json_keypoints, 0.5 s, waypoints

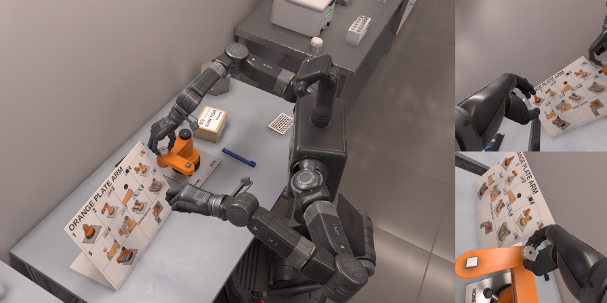R 536 23 210, 0 1 -100, 85 53 0, 26, tips 13 26 124, 24 67 125, 6 67 125, -10 41 57, -21 40 52. L 400 370 372, 51 -14 -85, -82 22 -53, 30, tips 15 -24 124, 24 -69 126, 6 -69 125, -10 -40 66, -22 -40 59. Base. Camera 222 1128 1423, 5 -69 -73, -99 -14 7
{"right": {"points": [536.2, 22.1, 330.5, 516.7, 10.5, 210.4, 555.8, 35.1, 210.6], "thumb": [13.4, 25.9, 124.0], "index": [24.0, 67.0, 125.0], "middle": [6.1, 67.1, 124.9], "ring": [-9.6, 40.6, 57.3], "little": [-21.3, 40.2, 52.2]}, "left": {"points": [338.7, 386.2, 473.9, 379.8, 375.3, 358.9, 420.6, 364.3, 385.4], "thumb": [15.4, -24.4, 124.1], "index": [23.7, -69.3, 125.5], "middle": [6.2, -69.2, 125.1], "ring": [-9.5, -40.4, 66.0], "little": [-21.8, -39.5, 59.4]}, "base": [0.0, 0.0, 0.000]}

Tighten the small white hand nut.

{"right": {"points": [536.8, 22.5, 331.6, 523.1, 31.2, 211.6, 550.0, 14.5, 211.5], "thumb": [17.1, 50.9, 115.7], "index": [22.0, 54.1, 121.0], "middle": [6.1, 54.8, 120.1], "ring": [-10.5, 41.6, 56.2], "little": [-21.1, 40.4, 51.9]}, "left": {"points": [338.3, 386.5, 473.7, 379.6, 375.6, 358.8, 420.4, 364.6, 385.3], "thumb": [15.4, -24.2, 124.8], "index": [24.3, -69.3, 125.6], "middle": [6.1, -69.1, 125.0], "ring": [-9.5, -40.4, 66.1], "little": [-21.6, -39.5, 59.5]}}
